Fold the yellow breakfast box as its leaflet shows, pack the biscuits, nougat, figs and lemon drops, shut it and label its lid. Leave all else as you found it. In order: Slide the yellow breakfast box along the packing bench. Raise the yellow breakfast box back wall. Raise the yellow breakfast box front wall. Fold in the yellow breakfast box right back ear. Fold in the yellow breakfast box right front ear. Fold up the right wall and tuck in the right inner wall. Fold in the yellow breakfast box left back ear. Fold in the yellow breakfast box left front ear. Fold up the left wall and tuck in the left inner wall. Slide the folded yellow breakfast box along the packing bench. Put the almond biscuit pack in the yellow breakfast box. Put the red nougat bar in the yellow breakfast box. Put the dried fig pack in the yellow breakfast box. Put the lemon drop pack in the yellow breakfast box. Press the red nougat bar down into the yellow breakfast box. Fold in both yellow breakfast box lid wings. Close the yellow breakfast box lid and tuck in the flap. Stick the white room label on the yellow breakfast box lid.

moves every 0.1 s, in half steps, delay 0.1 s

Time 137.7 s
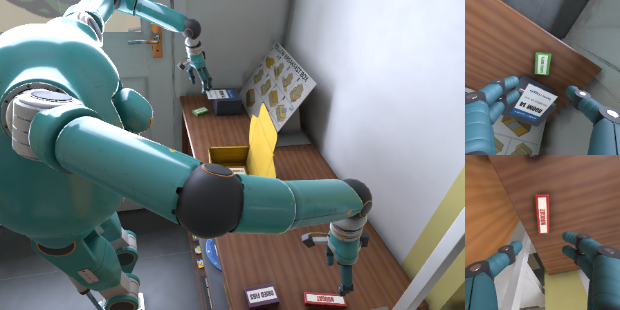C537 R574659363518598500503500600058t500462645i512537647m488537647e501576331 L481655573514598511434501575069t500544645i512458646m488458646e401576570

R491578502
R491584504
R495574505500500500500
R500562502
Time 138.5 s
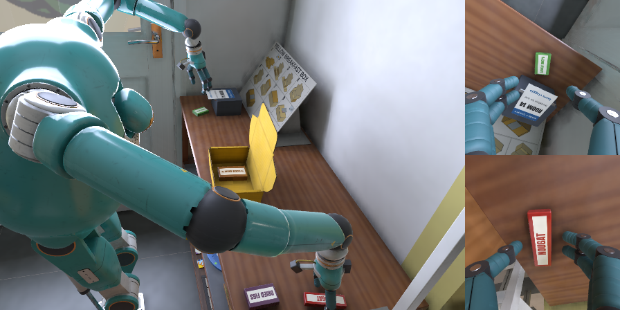C537 R573683364517599499503500600058t500462645i512537647m488537647e503590336 L481655573514598511434501575069t500544645i512458646m488458646e401576570

hold
hold
Rt500504500i500496500m500496500
Rt500512500i500488500m500488500
Rt500512500i500488500m500488500
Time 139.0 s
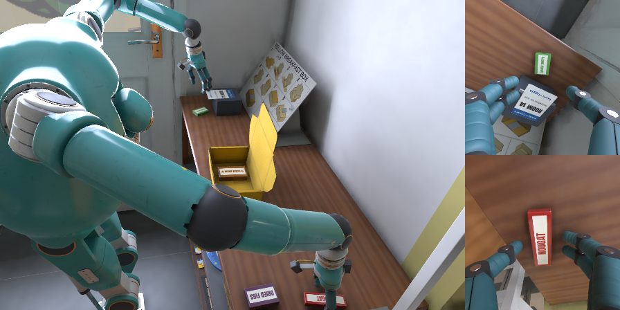C537 R573683364517598499503500600057t500462645i512536647m488536647e504589336 L481655573514598511434501575069t500544645i512458646m488458646e401576570

Rt500512500i500488500m500488500
Rt500509500i500492500m500492500
Rt500505499i500496499m500496499
Rt500510497i500492498m500492498
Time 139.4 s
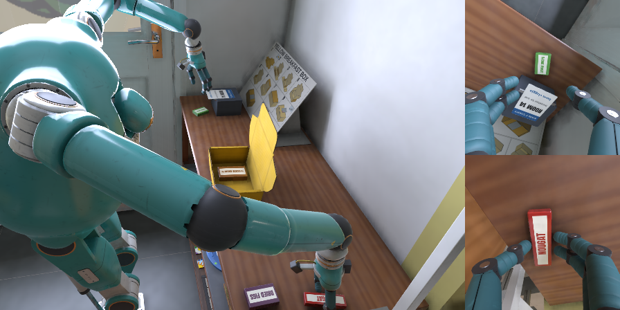C537 R573683364517598499503500600030t500476646i512523647m488523647e504589336 L481655573514598511434501575069t500544645i512458646m488458646e401576570

Rt500514494i500488496m500488496
Rt500514495
Ri500488497
Rt500507499i500491498m500495499
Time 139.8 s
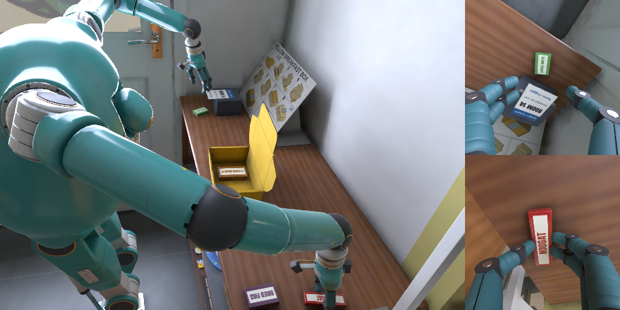C537 R573683364518598500503500600017t500484643i512520646m488516645e504589336 L481655573514598511434501575069t500544645i512458646m488458646e401576570

Rt500507498
R498498500i500492498m500495499
R500460498t500508497i500491497m500494498
R502416499
